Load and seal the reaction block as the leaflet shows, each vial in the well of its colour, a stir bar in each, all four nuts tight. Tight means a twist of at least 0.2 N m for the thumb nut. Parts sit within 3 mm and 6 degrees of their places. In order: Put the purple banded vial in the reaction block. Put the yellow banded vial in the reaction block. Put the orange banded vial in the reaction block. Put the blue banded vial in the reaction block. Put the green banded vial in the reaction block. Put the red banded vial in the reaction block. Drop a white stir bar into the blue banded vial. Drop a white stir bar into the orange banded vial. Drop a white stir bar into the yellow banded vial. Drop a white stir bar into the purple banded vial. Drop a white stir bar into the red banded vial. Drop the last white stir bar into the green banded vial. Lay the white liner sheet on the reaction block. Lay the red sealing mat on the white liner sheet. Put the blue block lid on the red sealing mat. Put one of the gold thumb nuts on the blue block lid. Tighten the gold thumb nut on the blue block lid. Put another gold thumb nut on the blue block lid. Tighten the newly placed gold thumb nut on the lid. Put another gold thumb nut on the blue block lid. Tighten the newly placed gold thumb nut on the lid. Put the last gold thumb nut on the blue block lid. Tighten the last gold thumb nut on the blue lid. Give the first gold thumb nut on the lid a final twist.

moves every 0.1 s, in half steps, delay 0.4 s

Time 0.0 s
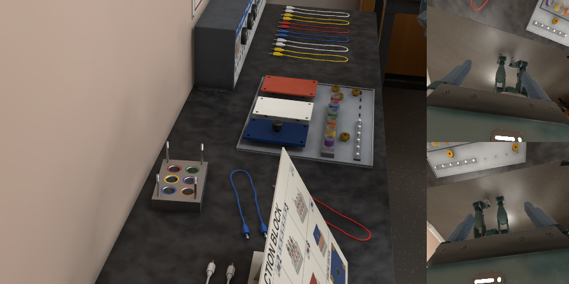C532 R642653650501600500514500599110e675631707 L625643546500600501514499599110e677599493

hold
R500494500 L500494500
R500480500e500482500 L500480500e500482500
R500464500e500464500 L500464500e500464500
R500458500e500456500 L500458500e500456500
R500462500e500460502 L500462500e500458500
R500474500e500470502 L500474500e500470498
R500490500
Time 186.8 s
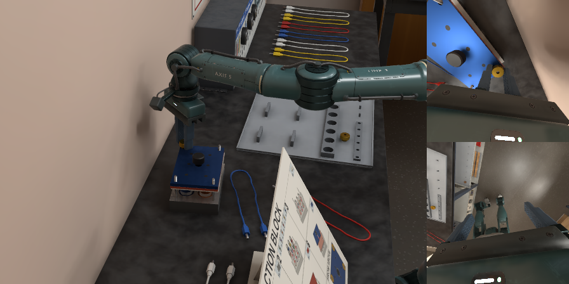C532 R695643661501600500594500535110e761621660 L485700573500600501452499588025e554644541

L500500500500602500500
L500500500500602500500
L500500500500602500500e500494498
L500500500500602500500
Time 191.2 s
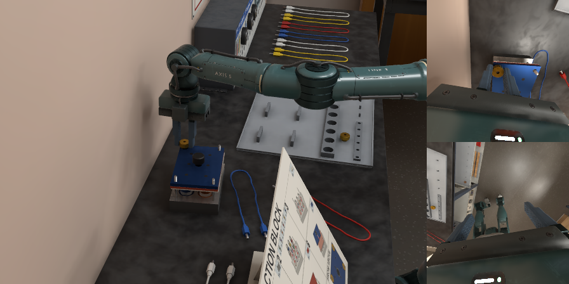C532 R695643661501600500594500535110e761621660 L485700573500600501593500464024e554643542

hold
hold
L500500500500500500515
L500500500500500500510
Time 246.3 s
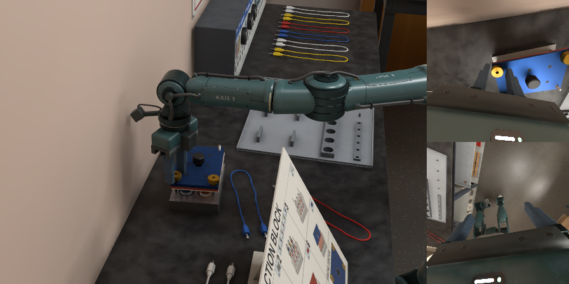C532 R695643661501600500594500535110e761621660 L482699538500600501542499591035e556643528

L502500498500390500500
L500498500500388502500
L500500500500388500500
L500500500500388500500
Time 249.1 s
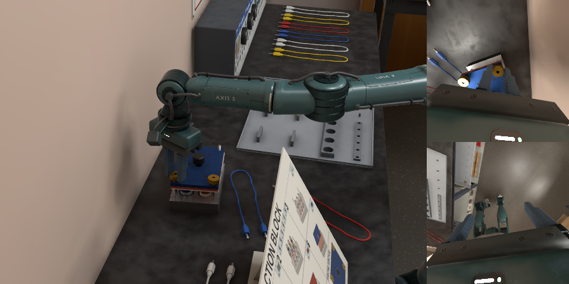C532 R695643661501600500594500535110e761621660 L482699538501600501430500572024e556643528

L500502500500606500500
L500502500500580500500
L500502500500552500500
L500502500500540500500
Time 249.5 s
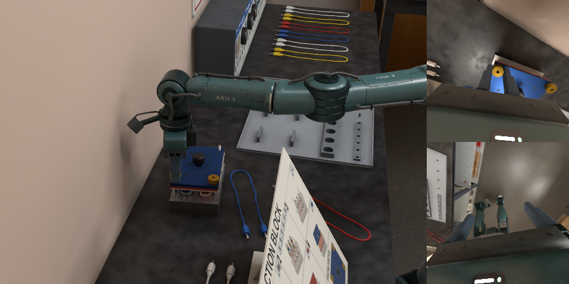C532 R695643661501600500594500535110e761621660 L482699538500600501506499600024e556643528

L500502500498538500500
L500502500498536500500
L500502500500542500500
L500502500500568500500
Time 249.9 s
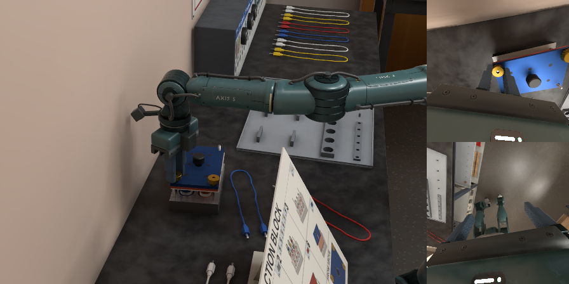C532 R695643661501600500594500535110e761621660 L482699538500600501556499583024e556643527

L500502500500596500500
L500502500500608500500
L500502502500612500500
L500502502500612500500
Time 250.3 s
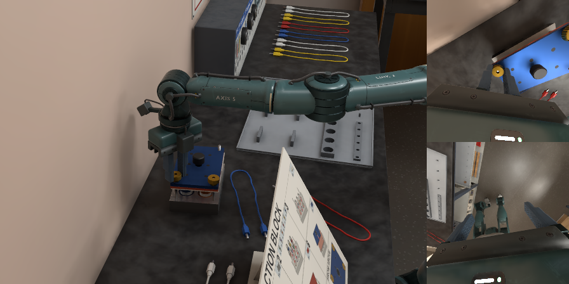C532 R695643661501600500594500535110e761621660 L482699538500600501580499561024e556643527

L500502500500612500500
L500502500498612500500
L500502500498612500500
L500502502500612500500
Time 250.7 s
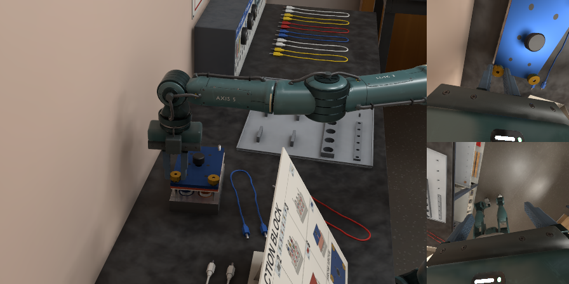C532 R695643661501600500594500535110e761621660 L482699538500600502599500485024e556643527

L500502502500600500500
L500502500500548500500
L500502500500496500500
L500502500500468500500
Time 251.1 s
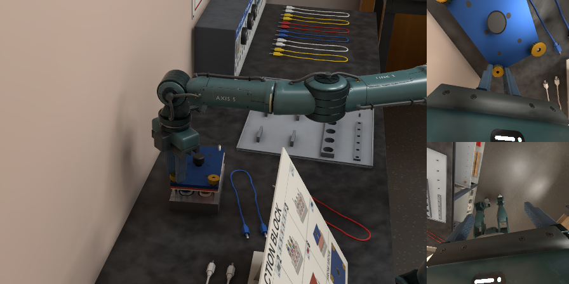C532 R695643661501600500594500535110e761621660 L482699538500600501555501416024e556643527

L500502500500462500500
L500502502500460500500
L500502502500456500515
L500502500500430500511
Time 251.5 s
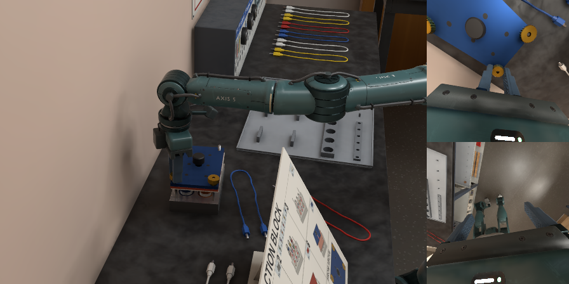C532 R695643661501600500594500535110e761621660 L482699538500600501532501405024e556643527

L500502500502402500500
L500500500502390500500
L500498500500388500500
L500500500500388500500
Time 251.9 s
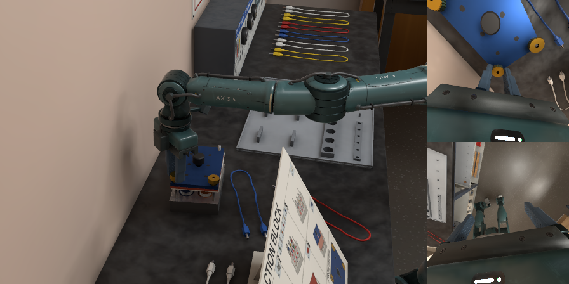C532 R695643661501600500594500535110e761621660 L482700538500600501560501420029e556643527

L500500500500388500500
L500500500500388500500
L500500500500386500500
L500500500500388500500
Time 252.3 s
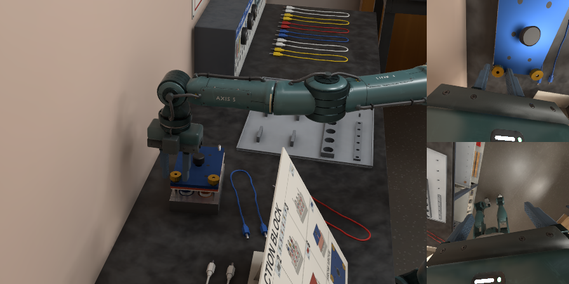C532 R695643661501600500594500535110e761621660 L482700538500600501599500489035e556643527

L500500500502388500500
L500500500502390500500
L500500500500388500500
L502500500500388500500
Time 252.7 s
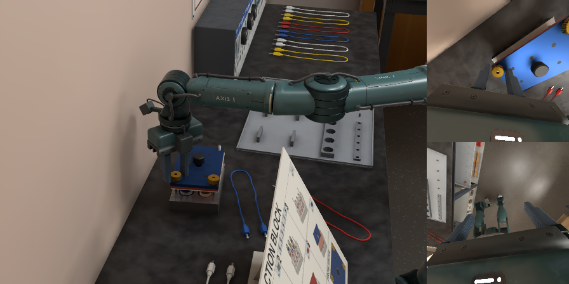C532 R695643661501600500594500535110e761621660 L482700538500600500574500567035e556643527

L500500500500388500500
L500498498500390500500
L500500502500390500500
L500500500500388500500
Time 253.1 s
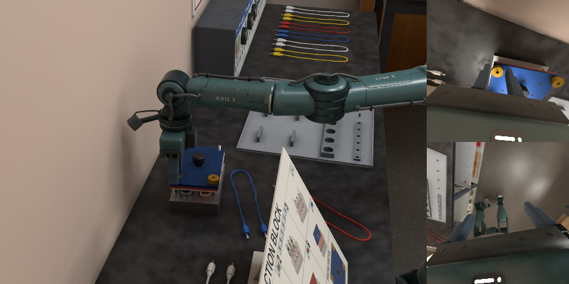C532 R695643661501600500594500535110e761621660 L482700538500600501500499600035e556644528

L500500500502388500500
L500500498500388500500
L500500500500388500500
L500500502500388500500
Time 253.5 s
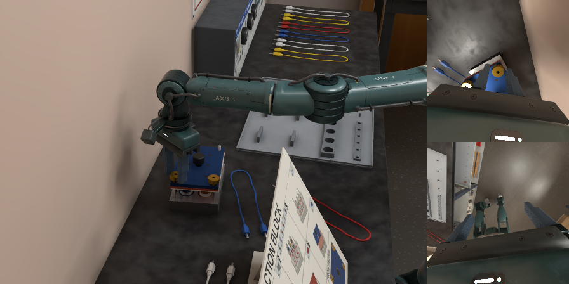C532 R695643661501600500594500535110e761621660 L482700538501600501427500568035e556644528

L500500500500398500500
L500500500500436500500
L498500500500476502500
hold
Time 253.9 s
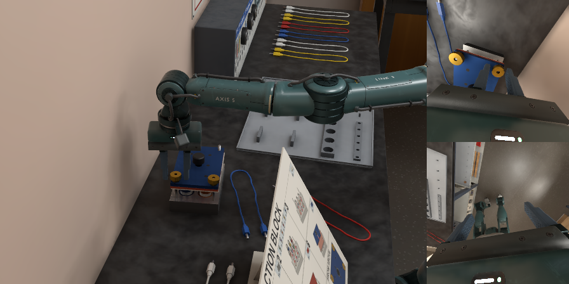C532 R695643661501600500594500535110e761621660 L482700538501600501401501490035e556644528

L500500500500500500500
hold
hold
L500500500500546500484
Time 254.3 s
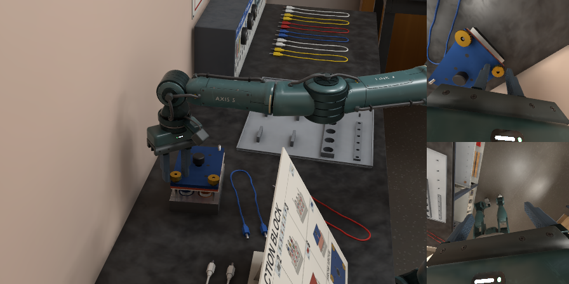C532 R695643661501600500594500535110e761621660 L482700538500600501412501453035e556644528

L500500500500592500500
L500502500500610500500
L500502500500612500500
L500502500500612500500
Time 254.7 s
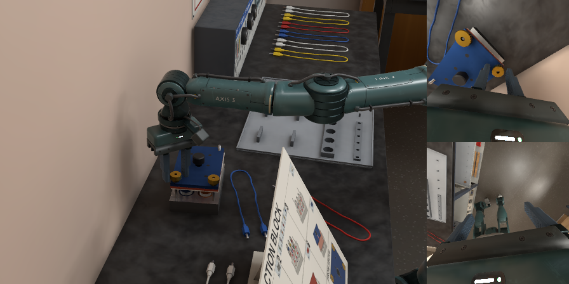C532 R695643661501600500594500535110e761621660 L482700538501600501410501456035e556644528

L500502500498610500500
L500502498498614500500
L500502498500612500500
L500502500500612500500
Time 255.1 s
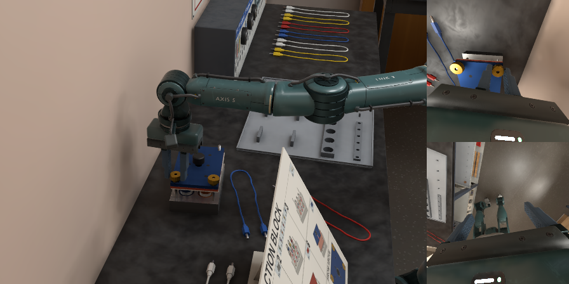C532 R695643661501600500594500535110e761621660 L482700538501600501406500535025e556644528

L500502500500612500500
L500502500500612500500
L500502500498612500500
L500502500498612500500
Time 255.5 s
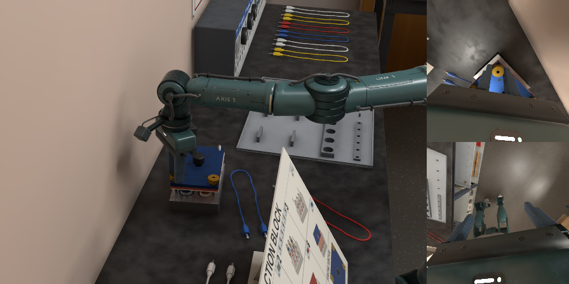C532 R695643661501600500594500535110e761621660 L482700538500600501463499593025e556644527

L500502500500612500500
L500502500500612498500
L500502500498612500500
L500502502500610500500
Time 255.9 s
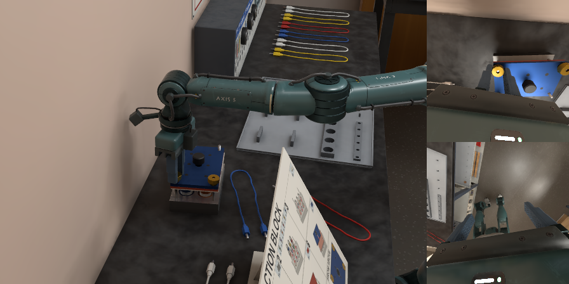C532 R695643661501600500594500535110e761621660 L482700538500600501544499590025e556643527

L500502502500612500500
L500502502500612500500
L500502502500612500500
L500502502500612500500
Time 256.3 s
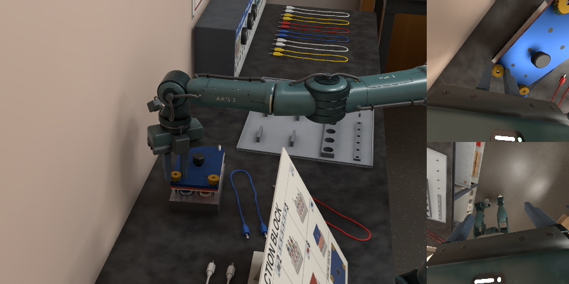C532 R695643661501600500594500535110e761621660 L482700538500600501596500528025e556643527

L502502502500612500500
L502502502500610500500
L502502502500594498500
L502502500500518498500
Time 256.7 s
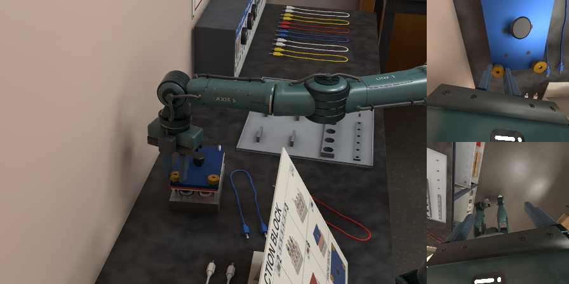C532 R695643661501600500594500535110e761621660 L482700538500600502585501447025e556643527

L502502500500436500515
L502502500500396500510
L500500500500388500500
L500500502500388500500
